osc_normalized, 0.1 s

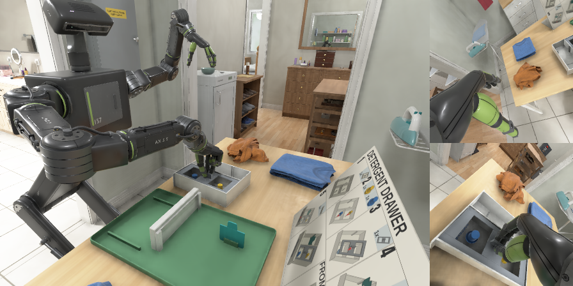R 479 11 69, 5 0 -100, 26 96 1, 2, tips 15 37 124, 23 54 125, 6 54 125, -10 42 56, -22 42 51. L 299 420 394, 0 0 -100, -100 0 0, 96, tips 15 12 123, 21 -106 124, 4 -106 125, -13 -107 122, -28 -104 102. Base. Camera 720 -675 487, -28 88 -39, 95 31 2

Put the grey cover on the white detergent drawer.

[0.003, -0.007, 0.008, 0.000, 0.000, 0.000, 1.00, -0.012, -0.031, 0.012, 0.000, 0.006, 0.006, 0.000, 0.006, 0.006, 0.000, 0.000, 0.000, 0.000, 0.000, 0.000, 0.000, 0.000, 0.000, 0.000, 0.000, 0.000, -1.00, 0.000, 0.000, 0.000, 0.000, 0.000, 0.000, 0.000, 0.000, 0.000, 0.000, 0.000, 0.000, 0.000, 0.000, 0.000, 0.000, 0.000, 0.000]
